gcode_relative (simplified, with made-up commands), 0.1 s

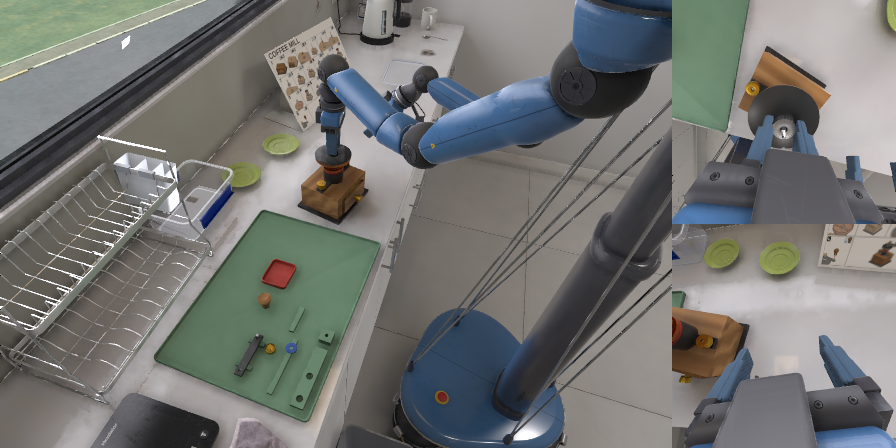R 621 -206 1002, 61 24 -75, 36 -93 0, 94. L 620 20 1049, 0 0 -100, 36 -93 0, 30. Base. Camera 91 845 1737, 37 -59 -71, -84 -54 1

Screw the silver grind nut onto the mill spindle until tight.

T2 G91 G1 X0.0 Y0.0 Z0.0 A0.0 B-0.1 C-11.6 S0.4
